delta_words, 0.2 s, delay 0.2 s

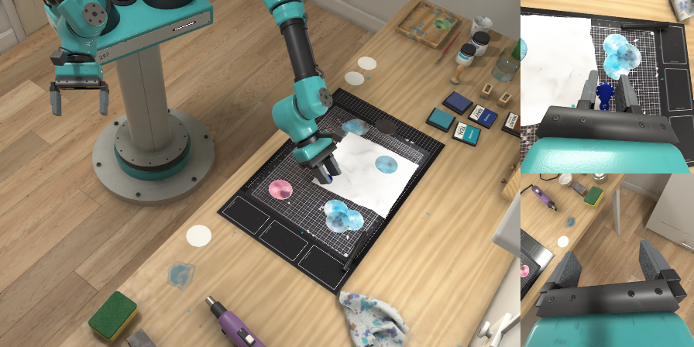R -364 904 838, 6 57 -82, -100 0 -7, 93. L 234 1099 819, 55 62 -56, -71 0 -70, 30. Camera 1175, 4 80 60, 100 -5 0

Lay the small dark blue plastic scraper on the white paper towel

R right 0 L right 69 down 6 away 53 ccw 6 close 4
